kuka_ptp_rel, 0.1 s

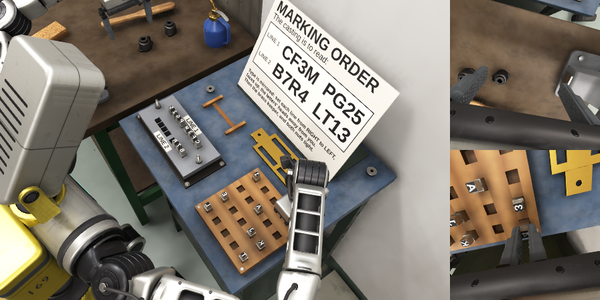R joints 124 68 -121 103 -78 89 -45, 417 -359 39, 0 0 -100, 97 -24 0, 12. L joints 121 43 -109 66 -70 102 -82, 518 322 164, 0 0 -100, -97 23 0, 110. Torso joints 355. Base. Camera 52 -487 912, 38 37 -85, 67 -74 -2

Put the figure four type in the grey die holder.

R: PTP_REL {A1 1.10, A2 -0.77, A3 1.23, A4 -0.49, A5 1.22, A6 1.99, A7 0.47}
R: GRIP(0.0)
